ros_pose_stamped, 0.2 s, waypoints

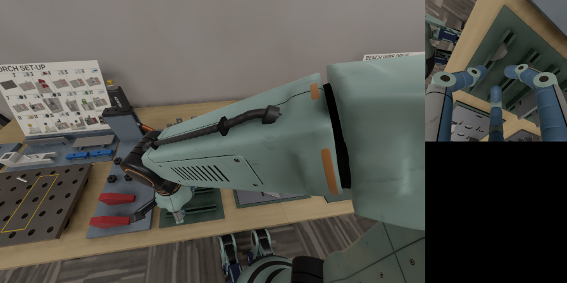R 206 277 82, 1 -1 -100, 100 8 1, 29, tips 0 -23 146, 19 11 147, -19 11 146. Base. Camera 60 199 536, 64 -9 -77, -14 -99 0
pose: {position: {x: 0.2059, y: 0.2766, z: 0.0817}, orientation: {x: 0.678, y: 0.735, z: -0.001, w: 0.007}}
gripper: {position: 0.0289}
thumb: {thumb_x: 0.0000, thumb_y: -0.0228, thumb_z: 0.1464}
index: {index_x: 0.0193, index_y: 0.0110, index_z: 0.1466}
middle: {middle_x: -0.0194, middle_y: 0.0113, middle_z: 0.1463}
base: {forward: 0.0000, left: 0.0000, turn_left: 0.000}

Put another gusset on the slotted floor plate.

pose: {position: {x: 0.1990, y: 0.2961, z: 0.0732}, orientation: {x: 0.706, y: 0.709, z: 0.002, w: 0.003}}
gripper: {position: 0.0291}
thumb: {thumb_x: 0.0000, thumb_y: -0.0220, thumb_z: 0.1463}
index: {index_x: 0.0190, index_y: 0.0111, index_z: 0.1462}
middle: {middle_x: -0.0193, middle_y: 0.0116, middle_z: 0.1462}
base: {forward: -0.0001, left: -0.0002, turn_left: 0.000}
